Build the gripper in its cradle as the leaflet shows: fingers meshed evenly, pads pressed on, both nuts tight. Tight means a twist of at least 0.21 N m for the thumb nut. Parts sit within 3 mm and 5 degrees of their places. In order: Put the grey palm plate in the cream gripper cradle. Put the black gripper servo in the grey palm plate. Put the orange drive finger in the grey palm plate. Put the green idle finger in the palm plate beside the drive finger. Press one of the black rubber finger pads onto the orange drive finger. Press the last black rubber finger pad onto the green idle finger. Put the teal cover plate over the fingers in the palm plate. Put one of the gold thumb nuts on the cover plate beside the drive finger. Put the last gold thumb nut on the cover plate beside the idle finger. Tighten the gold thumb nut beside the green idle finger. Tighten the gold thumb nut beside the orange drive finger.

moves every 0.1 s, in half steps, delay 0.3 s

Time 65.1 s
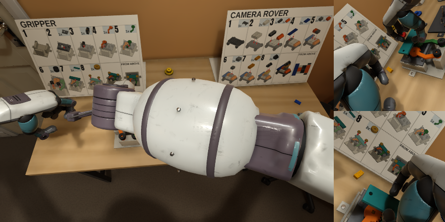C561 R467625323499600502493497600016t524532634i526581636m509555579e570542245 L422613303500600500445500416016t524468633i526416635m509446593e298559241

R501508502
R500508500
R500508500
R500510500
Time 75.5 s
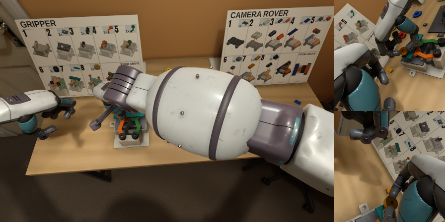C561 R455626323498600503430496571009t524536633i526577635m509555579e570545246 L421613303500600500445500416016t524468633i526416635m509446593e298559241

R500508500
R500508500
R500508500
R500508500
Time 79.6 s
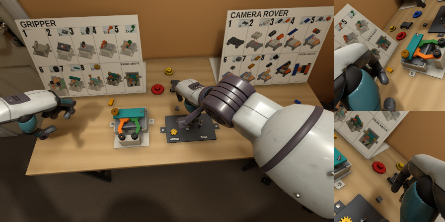C561 R521624323499600504466496594039t522518644i522599645m509554593e600556209 L421613303500600500445500416016t524468633i526416635m509446593e298559241

R628508500e519530452
R630508499497502499500e516530457
R630508499e511526469
R624510501e509522474
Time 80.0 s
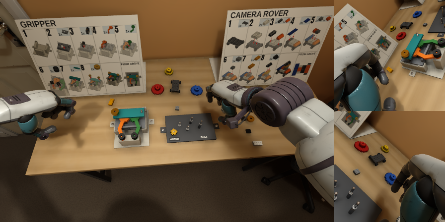C561 R549626324499600503466497594039t522518644i522599645m509554593e607563196 L421613303500600500445500416016t524468633i526416635m509446593e298559241

R615512500
R594516500
R567522500
R535530499
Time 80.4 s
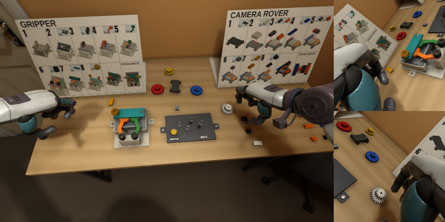C561 R576628324499600502466498594039t522518644i522599645m509554593e609569189 L422613303500600500445500416016t524468633i526416635m509446593e298559241

R513534500
R503522501
R500508500
R498500501500500500500
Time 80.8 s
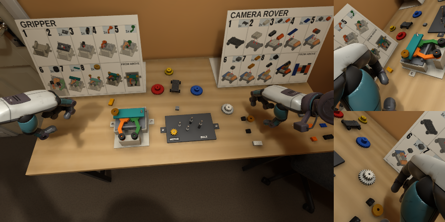C561 R588633324500600502466498594039t522517644i522599645m509554593e610571187 L422613303500600500445500416016t524468633i526416635m509446593e298559241

hold
R500502500t501502497i501498497
R499512503t502505492i502495492
R497524505t502504492i502495492
R496536508t501504493i501496494
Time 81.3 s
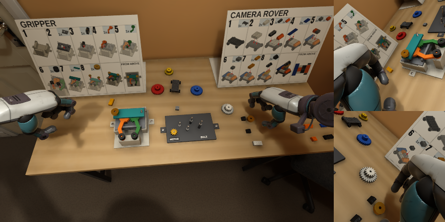C561 R588635324500600502466498594038t522518644i522599645m509554593e610571187 L421613303500600500445500416016t524468633i526416635m509446593e298559241

R497542509t500504496i501496497
R496544508i501496499
R497538505t500503499
R501528502i500495500
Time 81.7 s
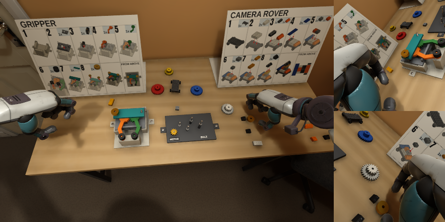C561 R588641325500600502466498594029t524524635i524592636m509554593e610571189 L421613303500600500445500416016t524468633i526416635m509446593e298559241

R500520500t500502500i500495500
Rt500504500i500495500
Rt500504500i500495500
Rt500504500i500495500
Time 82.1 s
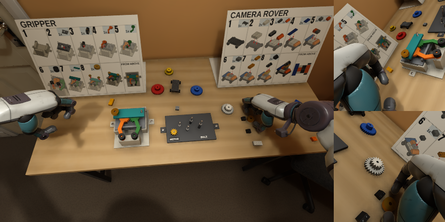C561 R588648326500600502466498594023t524527633i525587635m509554593e609572191 L422613303500600500445500416016t524468633i526416635m509446593e298559241

Rt500503500i501495500
Rt500503500i501495500
Rt500503500i501495500
Rt500504500i500495500
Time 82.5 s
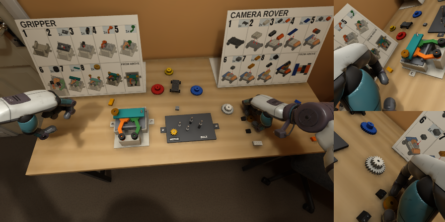C561 R587649326500600502466498594015t524531633i526580636m509554593e609572191 L421613303500600500445500416016t524468633i526416635m509446593e298559241

Rt500501499i500498498m500500499
Rt501503498i501496497m500500496
Rt501506497i501494496
Rm500500496
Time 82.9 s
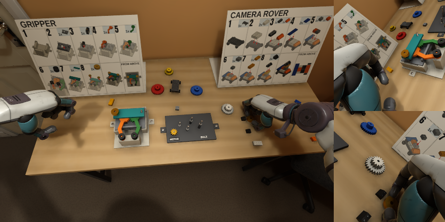C561 R587649326500600502466498594011t524534634i526576636m509554593e609572191 L421613303500600500445500416016t524468633i526416635m509446593e298559241

Rt500506498i501492497m500500496
R500498500m500500496
R500486500m500500496
R500468500
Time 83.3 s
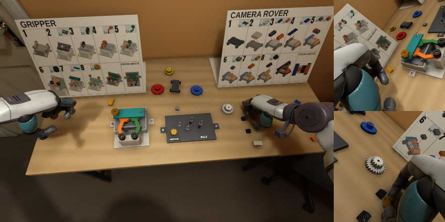C561 R587649326500600502466498594010t525536633i526577635m509554589e609572191 L422613303500600500445500416016t524468633i526416635m509446593e298559241

R498442501m500500496
R491426499
R471430501500496500500m500500496
R446444500498492501500e498492507
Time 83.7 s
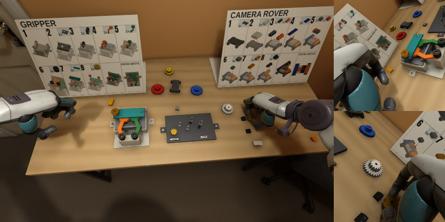C561 R587644326500600502466498594009t525536633i526577636m509555584e609572191 L422613303500600500445500416016t524468633i526416635m509446593e298559241

R415462502498490501500m500501498
R391478500500488500500
R377484503500486500500
R372488500498484501500
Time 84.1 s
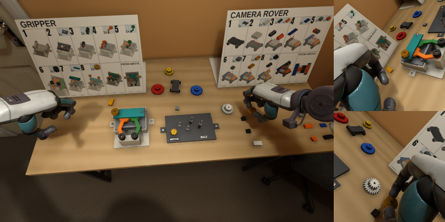C561 R579631326500600502463498593009t525536633i526577636m509555579e609569190 L421613303500600500445500416016t524468633i526416635m509446593e298559241

R372490500500484500500
R374490500500486500500e483482545
R374490500501486502500e479480548
R374492500501484502500e475474554
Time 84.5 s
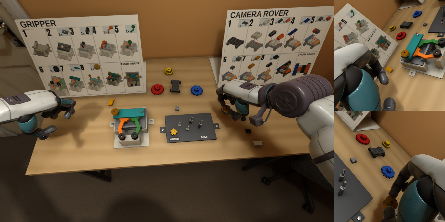C561 R553627326500600501453499588010t525536633i526577636m509556579e607565196 L421613303500600500445500416016t524468633i526416635m509446593e298559241

R374490500501484502500
R373488502501486502500
R374492500499486503500
R375490501501486502500e458474566
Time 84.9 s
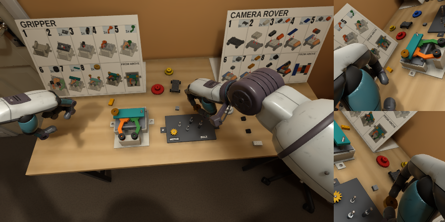C561 R526625325500600502444499583010t525536633i526577636m509556579e602559207 L422613303500600500445500416016t524468633i526416635m509446593e298559241

R380490500500486500500
R389494499500486500500
R406496500501488502500
R427502500501492502500
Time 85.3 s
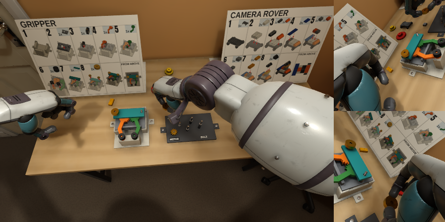C561 R498623325499600502436498577010t525536633i526577636m509556579e593552220 L421613303500600500445500416016t524468633i526416635m509446593e298559241

R458512500501496502500
R483520499501498502500
R496514499
R500504500
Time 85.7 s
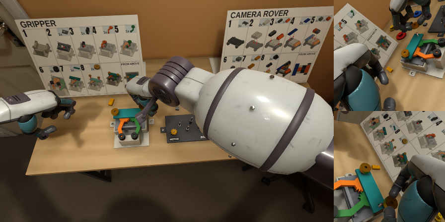C561 R480623325500600501430499572010t525536633i526577636m509556579e584547232 L421613303500600500445500416016t524468633i526416635m509446593e298559241

hold
hold
hold
R501504497503500501500
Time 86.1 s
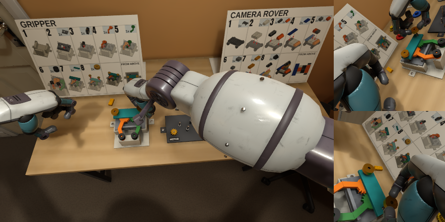C561 R479626325499600502430498571010t525536633i526577636m509556579e583547234 L422613303500600500445500416016t524468633i526416635m509446593e298559241

R501508497505500503500
R501508497e507510496
R500508500e503510501
R498508501
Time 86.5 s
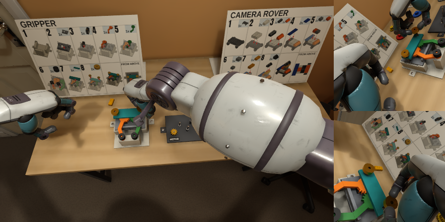C561 R479626325498600503430497571010t525536633i526577636m509556579e583547233 L421613303500600500445500416016t524468633i526416635m509446593e298559241

R498508501
R500508500
R500508500
R500508500t499505498
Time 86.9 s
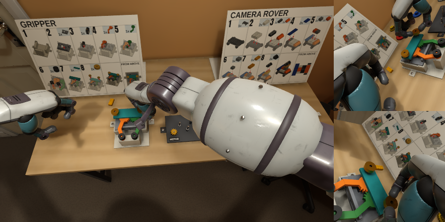C561 R479628325498600504430496571010t525536633i526577636m509556579e584549233 L422613303500600500445500416016t524468633i526416635m509446593e298559241

R500508500
R500506500
hold
hold
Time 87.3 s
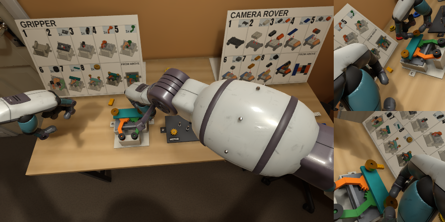C561 R479630325498600504430496571010t524536633i526577636m509556579e584550234 L422613303500600500445500416016t524468633i526416635m509446593e298559241

R502504499500516500500 L509504508498498494500
R502504499500530500500 L522506516496494489500
R500504500500538500500 L541510531495490478500
R503504501500540500500e493490504 L558514545494486468500
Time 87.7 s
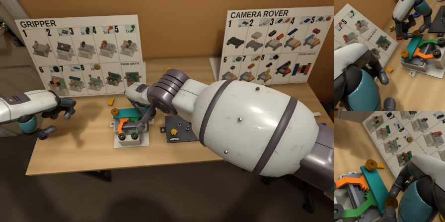C561 R479630325498600504431496572010t524536633i526576635m509556579e584550234 L422613303500600500446500416016t524468633i526416635m509446593e298559241

R503504501499540498500 L572520555494480460500
R502504499499536498500 L582522560495478456500e531548539
R500504500502522499500 L582524560496478455500e533552538
L577524553499480456500e532562534
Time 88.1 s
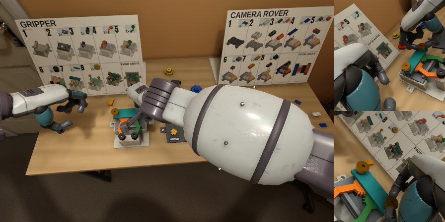C561 R479630325498600504450496586009t523536633i526576635m509556579e582546234 L430614309515599497452505413017t524468633i526416635m509446593e301563245

L568522544503482461500e525566528
L554522538502486468500
L537522526504490478500
L519522515502494487500
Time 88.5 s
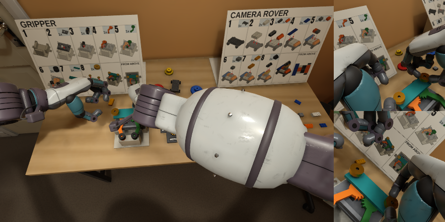C561 R479630325499600505465495594009t523536633i526576635m509556579e581545235 L449619321544590498469514406017t524468633i526416635m509446593e308574254

L508514506502496493500
hold
hold
R500500500
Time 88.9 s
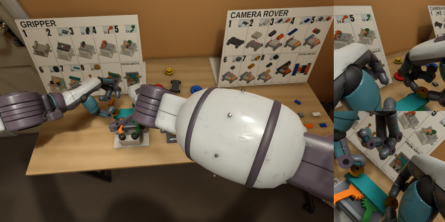C561 R479630325499600505465495594009t523536633i526576635m509556579e581545235 L458623327559581504479519404017t524468633i526416635m509446593e312584258

hold
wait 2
Rt501504499i501493497 L500508500
Rt501502500i501497499 L500514500
Rt500499500i500499500 L500518500
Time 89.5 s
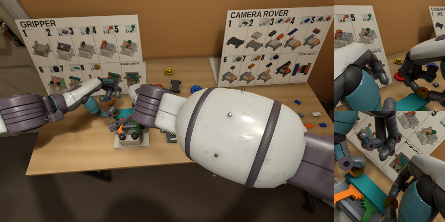C561 R479630325499600505465495594010t523536633i526577635m509556579e581545235 L458624328559581505480520404017t524468633i526416635m509446593e312586257

Ri500501500 L500516500501498502500
L503514501
Rt500499500i500501500 L507514502500500500500
R502502499496500499500t500497500i500502500 L507514502
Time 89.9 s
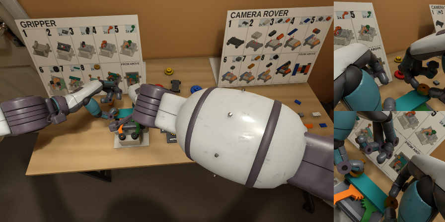C561 R479630325499600505465495594011t523535633i526577636m509556579e581545235 L458626327559581505480520404016t524468633i526416635m509446593e312588257

R503500497491500499500t500495500i499504499
R501500497491500499500t500497500i499504499 Lt499502502
Rt500499500
Rt500502500
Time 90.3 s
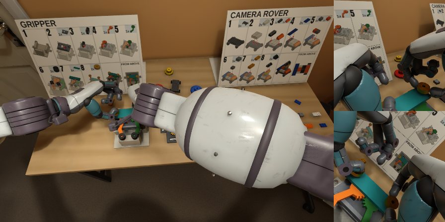C561 R479630324500600503465497594015t523533633i526580636m509556579e581545235 L458627327559581505480520404015t525467632i526416635m509446593e312588258

R503500503m500499503 Lt498502503
R501500502t501501500i500501500m500500507
R490500495m500500507 L505514503t498503503
R484502488m500500508 L504516501
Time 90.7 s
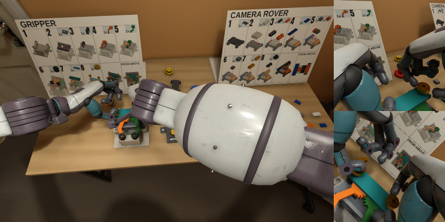C561 R479629323500600500465500594018t523531633i525584635m509555579e580544235 L458627327559581504480520404016t525467632i526416635m509446593e313588258

R495502491m500500506 Lt498503503
R514502498m500499505
R530502503 L505516503t498504503
R539502505
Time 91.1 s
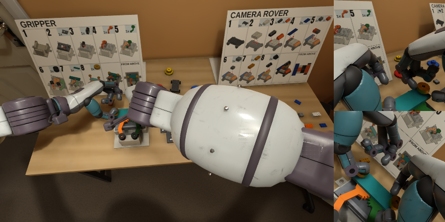C561 R477629322500600500465500594017t523532633i525585635m509555588e579543236 L458627327559581504480520404015t525466632i526416635m509446593e313588258

R539504496i500496499 Lt497505504
R531504492i500494498
R507504523i501493498
R479504553i501493498e470500539
